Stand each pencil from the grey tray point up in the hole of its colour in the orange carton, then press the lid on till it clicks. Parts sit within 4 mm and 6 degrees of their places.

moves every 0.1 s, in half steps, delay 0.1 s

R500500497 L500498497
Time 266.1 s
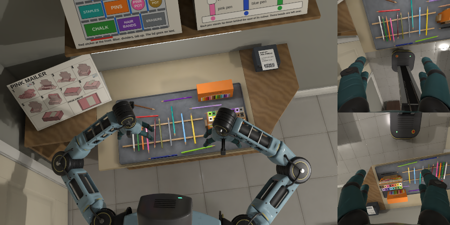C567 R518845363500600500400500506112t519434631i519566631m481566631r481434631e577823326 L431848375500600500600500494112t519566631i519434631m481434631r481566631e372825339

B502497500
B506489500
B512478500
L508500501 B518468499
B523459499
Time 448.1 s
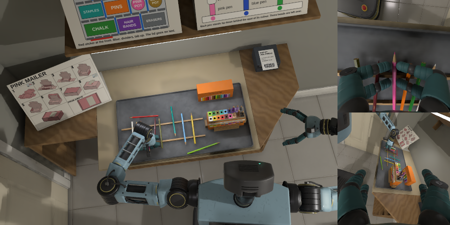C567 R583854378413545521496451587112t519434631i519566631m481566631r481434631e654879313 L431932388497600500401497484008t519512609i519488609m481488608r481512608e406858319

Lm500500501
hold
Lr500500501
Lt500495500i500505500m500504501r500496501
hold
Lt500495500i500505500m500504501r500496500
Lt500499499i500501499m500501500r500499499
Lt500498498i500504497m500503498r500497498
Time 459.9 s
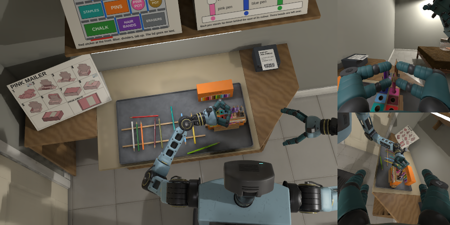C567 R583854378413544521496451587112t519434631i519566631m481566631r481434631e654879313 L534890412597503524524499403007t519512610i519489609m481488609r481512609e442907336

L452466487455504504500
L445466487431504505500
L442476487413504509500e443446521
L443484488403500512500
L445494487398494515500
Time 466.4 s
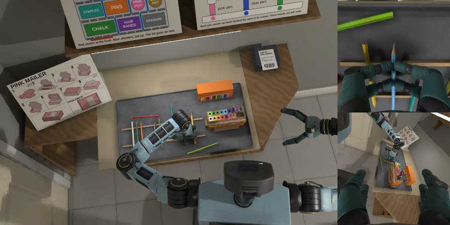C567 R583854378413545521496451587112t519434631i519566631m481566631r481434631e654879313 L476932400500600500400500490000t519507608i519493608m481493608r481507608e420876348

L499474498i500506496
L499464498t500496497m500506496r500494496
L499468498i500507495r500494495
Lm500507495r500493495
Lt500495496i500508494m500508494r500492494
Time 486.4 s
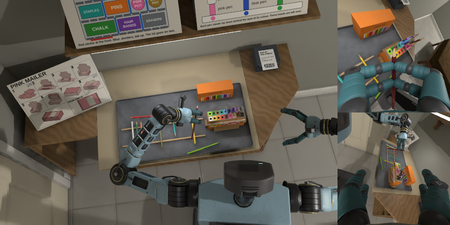C567 R583854378413545521496451587112t519434631i519566631m481566631r481434631e654879313 L498882406567569526570454445000t519507608i519493608m481493608r481507608e416877340

L585458513573536477500
L585460513573528474500
L584464511571520471500
L581472511568510468500
L579478510565502463500
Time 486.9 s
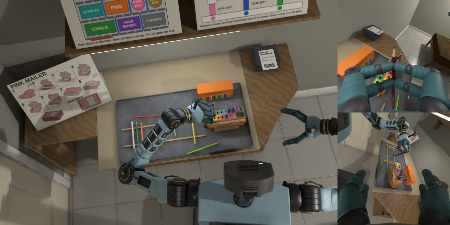C567 R583854378413545521496451587112t519434631i519566631m481566631r481434631e654879313 L516874410583541538548482414000t519507608i519494608m481493608r481507608e423889341

L569488508555494460500
L556500505544490461500
L541514504531490468500
L527524502520494477500
L514520502512496486500
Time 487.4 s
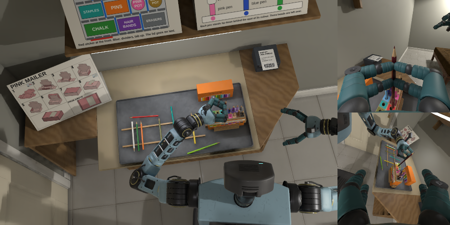C567 R583854378413545521496451587112t519434631i519566631m481566631r481434631e654879313 L528872412587505549549500413000t519507608i519494608m481493608r481507608e432901334

hold
hold
hold
hold
L500504497
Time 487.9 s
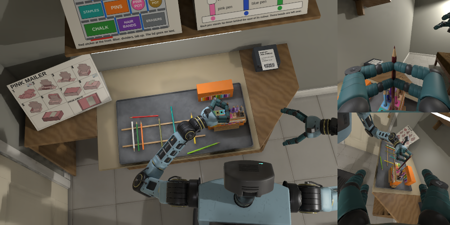C567 R583854378413545521496451587112t519434631i519566631m481566631r481434631e654879313 L530874412587500550550501413000t519507608i519494608m481493608r481507608e433902333

L502508496
L502510496
L500508497
hold
hold
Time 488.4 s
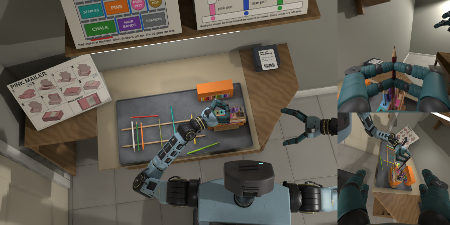C567 R583854378413544521496451587112t519434631i519566631m481566631r481434631e654879313 L530876412587500550550500413000t519507608i519494607m481494607r481507608e433903332

L499502498i500507495r500491493
hold
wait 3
L498498497
L495498494
hold
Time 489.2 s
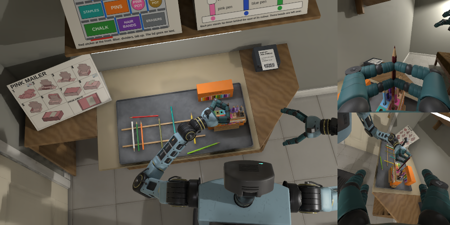C567 R583854378413544521496451587112t519434631i519566631m481566631r481434631e654879313 L530876412587500550550500413000t519507608i519494607m481494607r481507609e433903332

Lt500494495m500507495r500490491
hold
hold
hold
L497504500
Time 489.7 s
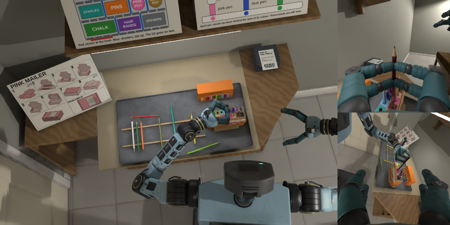C567 R583854378413544521496451587112t519434631i519566631m481566631r481434631e654879313 L530876412587500550550500413000t519508608i519494608m481493608r481507609e433902332

L497510500
L497516500
L499522498
L500530500498500501500e505508491
L500538503
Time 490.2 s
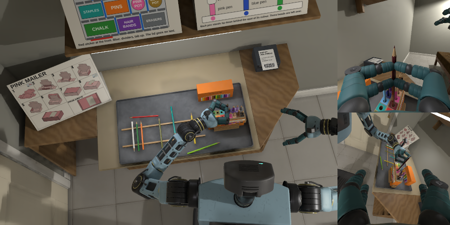C567 R583854378413544521496451587112t519434631i519566631m481566631r481434631e654879313 L529879412587500550550500413000t519508608i519494608m481493608r481507609e433903331

L500554503497500502500
L500564503497500502500
L501568502497500502500
L500562500
L500542500
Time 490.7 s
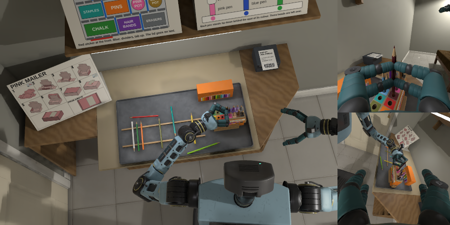C567 R583854378413545521496451587112t519434631i519566631m481566631r481434631e654879313 L530891413587502550550499413000t519507608i519493608m481493608r481507609e434905327

L499522498
L499508498
Li500507495m500507495r500490490
hold
hold
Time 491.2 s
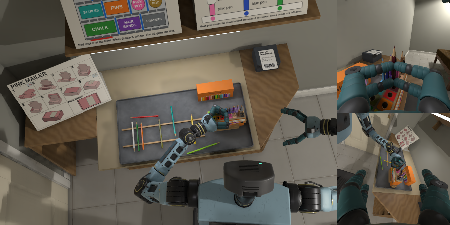C567 R583854378413545521496451587112t519434631i519566631m481566631r481434631e654879313 L530895413587502550550499413000t519507608i519493608m481493608r481507609e434905327

Lt500497498i500504498m500504498r500495496
Lt500500501i500501500m500500499r500500501
Lt500503501i500498500m500498500r500503501
Lt500505500i500496499m500496499r500504500
Lt500504500i500496500m500496500r500504500
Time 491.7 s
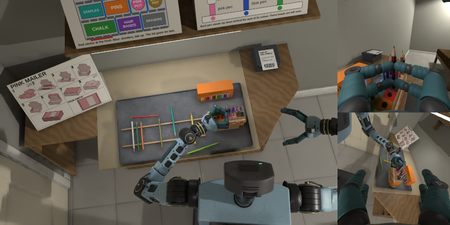C567 R583854378413544521496451587112t519434631i519566631m481566631r481434631e654879313 L530895413587503550550499413000t519509609i519492609m481492608r481508609e434905327

Li500497500r500503500
hold
hold
L498498497
L495498496i500499501m500499501
L488492491
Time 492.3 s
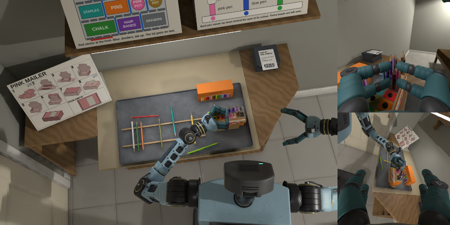C567 R583854378413544521496451587112t519434631i519566631m481566631r481434631e654879313 L530895413587503550550499413007t519512609i519489609m481489609r481512609e434905327

L479486486
L472470484
L470450480
L473426481
L478404481
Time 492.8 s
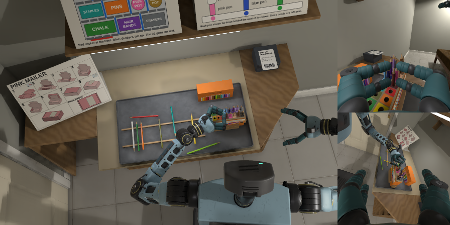C567 R583854378413544521496451587112t519434631i519566631m481566631r481434631e654879313 L525890410587503550550499413007t519512609i519488609m481488609r481512609e428901325

L486408485
L493438490
hold
hold
hold
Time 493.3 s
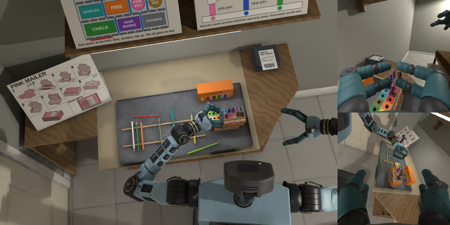C567 R583854378413544521496451587112t519434631i519566631m481566631r481434631e654879313 L523876408587503550550499413008t519512609i519488609m481488609r481512609e425896328

hold
L496494501484498495500t500506501i500494500m500494500r500506500
L491490505465496491500t500516503i500485502m500485502r500516502
L480488510445494487500t500526514i500472516m500472516r500528516
L472492516428490485500t500531520i500467521m500467521r500533521
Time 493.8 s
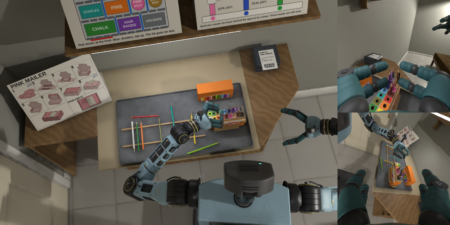C567 R583854378413545521496451587112t519434631i519566631m481566631r481434631e654879313 L522875409586507550551484415035t519526614i519475614m481475614r481525614e424896329

L464498522414486480500t500521516
L461502528407482478500t500510508
L456508531405476478500t500504503e501490527
L453512534405472478500t500503501e502488529
L451516535405466478500e500486530
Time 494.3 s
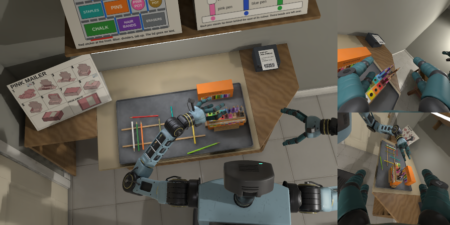C567 R583854378413544521496451587112t519434631i519566631m481566631r481434631e654879313 L514876415582527550553431451083t519549631i519450631m481450631r481550631e424893334

L451518535406462479500e500482533
L451520535409458479500
L451522535410454478500
L450526536411450480500
L450528536414446480500
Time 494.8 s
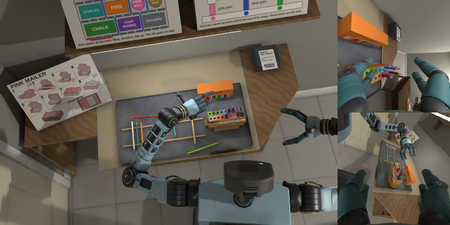C567 R583854378413545521496451587112t519434631i519566631m481566631r481434631e654879313 L504881423574547549544412519084t519550631i519450631m481450631r481550631e424890340

L450530536417444481500
L452532537420440481500
L452532537421436483500
L452532537424432483500
L454534535427430483500
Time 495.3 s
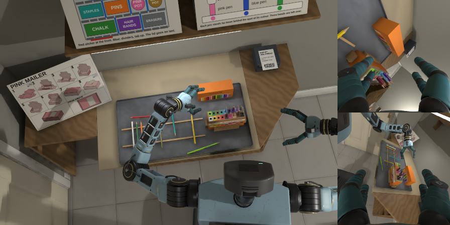C567 R583854378413545521496451587112t519434631i519566631m481566631r481434631e654879313 L493888431561565545511437577084t519550631i519450631m481450631r481550631e426887346

L457538536429428486500
L457540536432424487500
L457542536435420487500e530498535
L457544533439418489500
L460546530441416490500
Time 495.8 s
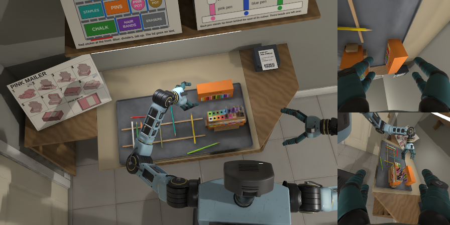C567 R583854378413545521496451587112t519434631i519566631m481566631r481434631e654879313 L484897438547580538459481589084t519550631i519450631m481450631r481550631e430886353

L462550529445414491500
L464552528447412493500
L465554527450410493500
L467556526454410495500
L471554522460412498500
